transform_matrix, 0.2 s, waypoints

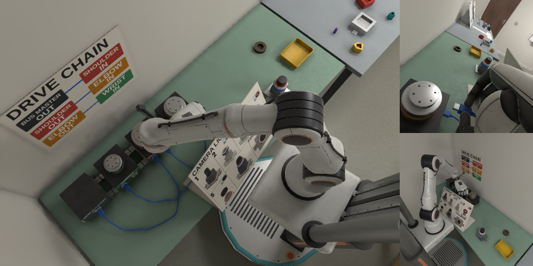R 520 70 161, 10 -11 -99, -30 -95 7, 3, tips 25 49 154, 26 81 157, 9 64 89, -14 61 80, -31 59 73. Base. Camera 233 398 1245, 20 -27 -94, -82 -57 -1
matrix: 0.949 -0.297 0.104 0.520 -0.286 -0.952 -0.106 0.070 0.131 0.071 -0.989 0.161; gripper: 0.003; thumb: 0.025 0.049 0.154; index: 0.026 0.081 0.157; middle: 0.009 0.064 0.089; ring: -0.014 0.061 0.080; little: -0.031 0.059 0.073
base: 0.000 0.000 0.000

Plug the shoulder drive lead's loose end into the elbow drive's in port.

matrix: 0.949 -0.241 0.201 0.507 -0.224 -0.969 -0.106 0.085 0.221 0.055 -0.974 0.075; gripper: 0.000; thumb: 0.027 0.064 0.148; index: 0.028 0.067 0.149; ring: -0.014 0.061 0.079; little: -0.030 0.058 0.073
base: 0.000 0.001 0.000
